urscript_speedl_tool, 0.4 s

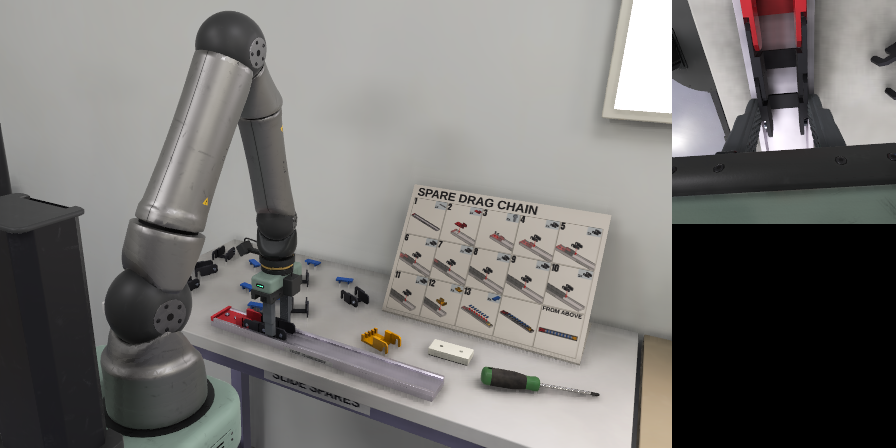R -105 567 1021, 0 100 0, 49 0 87, 42. Base. Camera 603, 1 32 95, 100 -2 0

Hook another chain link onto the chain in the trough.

speedl(in_tool([0.000, 0.000, -0.002, 0.00, 0.00, 0.00]), a=5)
rq_move(129)
set_base([0.000, 0.000, 0.000])
